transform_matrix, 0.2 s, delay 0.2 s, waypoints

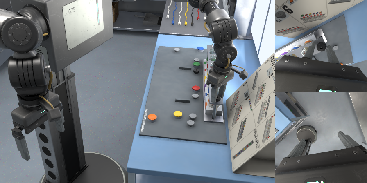R 394 -487 319, 0 0 -100, 0 -100 0, 110. L 619 190 127, 0 0 -100, -26 -97 0, 39. Base. Camera 935 -886 915, -44 69 -58, 84 54 0
right matrix: 1.000 0.000 -0.001 0.394 0.000 -1.000 0.000 -0.487 -0.001 0.000 -1.000 0.319; gripper: 0.110
left matrix: 0.966 -0.257 0.000 0.619 -0.257 -0.966 -0.004 0.190 0.001 0.004 -1.000 0.127; gripper: 0.039
base: 0.000 0.000 0.000

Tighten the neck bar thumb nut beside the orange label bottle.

right matrix: 1.000 0.000 0.000 0.394 0.000 -1.000 0.000 -0.487 0.000 0.000 -1.000 0.319
left matrix: 0.798 0.603 0.003 0.618 0.603 -0.798 -0.003 0.190 0.001 0.004 -1.000 0.127
